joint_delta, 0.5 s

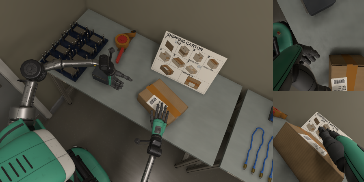R joints 38 34 -31 93 60 -27 -16, 652 -106 913, 52 37 -77, 62 45 64, 31, tips 55 104 75, 27 144 97, 4 156 99, -18 145 97, -39 119 90. L joints 123 44 -111 84 -67 68 -19, 625 156 1048, 52 -68 -52, 30 -43 85, 77, tips 15 0 125, 21 -94 126, 4 -92 125, -12 -91 123, -28 -93 108. Torso joints 231. Base. Camera 243 -241 2122, 33 26 -91, 74 -66 8

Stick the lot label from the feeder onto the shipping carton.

R447522603640344396674501t500500500i500502498m500497503r500500500l500502497 L550573510590496541529518t500533485i500466484m500467487r500464485l499473482 B500500500
